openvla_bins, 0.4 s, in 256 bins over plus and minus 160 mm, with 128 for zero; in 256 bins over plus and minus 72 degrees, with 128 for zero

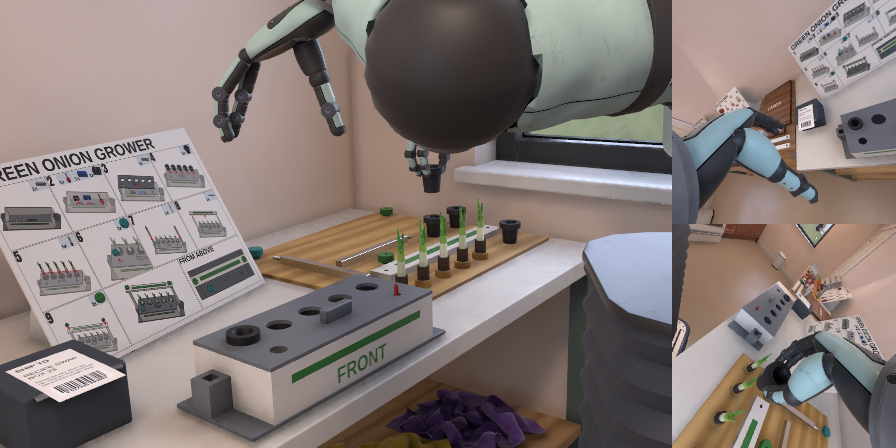R 151 -89 1222, 5 97 25, -73 21 -65, 32, tips 13 17 104, 20 61 106, 5 62 105. L -48 -89 710, 5 97 24, 99 -1 -16, 81, tips 13 10 103, 18 -89 104, 3 -90 105. Base. Camera 421, -5 -97 -25

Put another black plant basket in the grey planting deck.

86 156 73 127 102 122 55 128 128 128 128 128 128 128 128 128 128 128 128 128 128 128 255 128 128 128 128 128 128 128 128 128 128 128 128
